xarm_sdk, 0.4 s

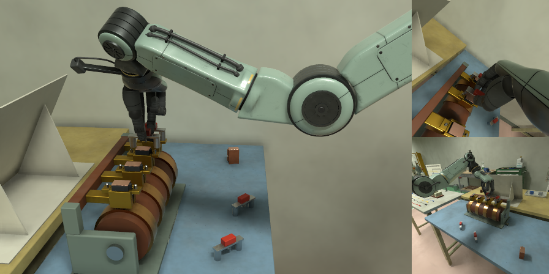R 736 -214 1028, -1 -3 -100, -2 -100 3, 11, tips 20 41 148, 31 71 150, 8 70 149, -13 51 67. Base. Camera 528 546 1332, 8 -92 -38, -100 -8 -1
arm.set_servo_cartesian([735.9, -213.9, 1028.1, 178.5, 0.5, -0.9])
arm.set_gripper_position(79)
arm.move_thumb(19.5, 40.7, 148.1)
arm.move_index(30.6, 70.6, 149.8)
arm.move_middle(8.4, 70.5, 149.5)
arm.move_ring(-13.4, 50.9, 67.4)
base.move(0.0, 0.0, 0.0)

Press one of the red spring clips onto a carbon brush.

arm.set_servo_cartesian([738.7, -213.6, 1026.2, 178.7, 0.1, -0.7])
arm.set_gripper_position(0)
arm.move_thumb(21.5, 56.4, 142.7)
arm.move_index(28.7, 61.8, 147.1)
arm.move_middle(7.2, 63.1, 146.2)
arm.move_ring(-13.4, 50.9, 67.3)
